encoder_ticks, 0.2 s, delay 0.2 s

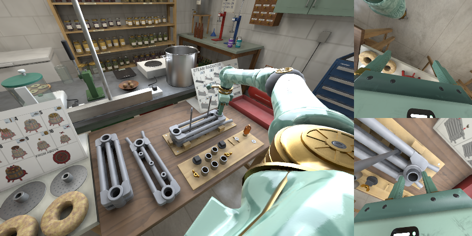R joints 92 77 -107 52 128 -84 144, 399 -691 98, 1 1 -100, 54 -84 0, 46. L joints -15 82 48 134 161 -147 101, 298 398 289, -1 -1 -100, -1 100 -1, 110. Torso joints 306. Base. Head -46 40. Camera 138 -62 579, 53 -55 -65, -72 -69 0
3093,2929,834,2640,3509,1092,3682,46,1873,2979,2590,3573,3878,381,3197,110,306,0,0,2048,1524,2507

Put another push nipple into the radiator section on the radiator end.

3148,3044,859,2884,3427,1042,3758,46,1872,2979,2590,3573,3878,380,3197,110,306,0,0,2048,1524,2507
